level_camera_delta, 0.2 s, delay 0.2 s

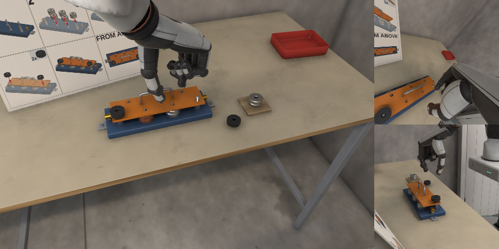R -36 373 476, 0 100 0, 66 0 75, 27, tips 21 33 177, 22 100 178, 9 62 105, -14 57 94, -31 56 84. Camera 507, 0 72 70, 100 0 0

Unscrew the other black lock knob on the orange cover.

R420499491501529500501t500500500i500499500m500500500l500500500
